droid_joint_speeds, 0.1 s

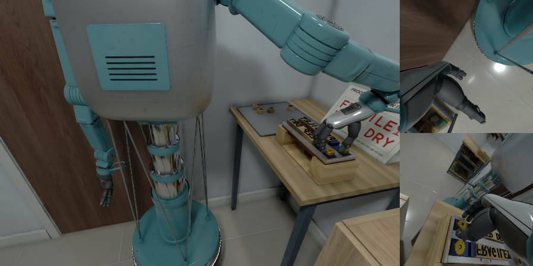R joints -62 24 65 80 85 -106 -154, -133 -534 909, 0 0 -100, 8 100 0, 32, tips 15 23 124, 21 71 125, 4 71 125. L joints -9 4 -7 22 -7 -30 28, -74 279 542, -82 -3 -57, -54 -29 79, 96, tips 15 12 123, 21 -106 124, 4 -106 125. Torso joints 419. Base. Camera -648 -204 1268, 85 8 -52, 8 -100 -3

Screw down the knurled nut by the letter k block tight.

[0.03, 0.02, -0.03, -0.05, -0.02, 0.02, -0.02, 0.66, 0.000, 0.000, 0.000, 0.000, 0.000, 0.000, 0.000, 0.000, 0.000, 0.00, 0.00, 0.00, 0.01, 0.00, -0.01, 0.00, 0.00, 0.000, 0.000, 0.000, 0.000, 0.000, 0.000, 0.000, 0.000, 0.000, 0.000, 0.000, 0.000, 0.00]
